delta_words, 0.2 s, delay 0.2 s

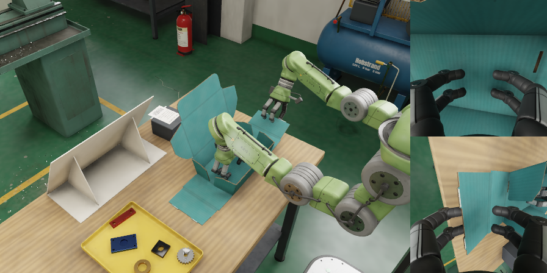R 273 953 1143, -33 85 -42, -52 -53 -67, 44, tips 18 -30 131, 18 30 130, -18 30 131, -18 -30 131. L 99 1000 924, 16 97 19, -61 24 -75, 44, tips 19 30 131, 18 -30 131, -18 -30 131, -18 30 130. Base. Camera 1018, 0 67 74, 100 0 0

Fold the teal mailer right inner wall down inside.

R left 9 down 2 near 15 cw 1 close 1t500500500i500500500m500500500r500500500 L left 1 down 13 tipaway 0 open 1t500500500i500500500m500500500r500500500 B500500500
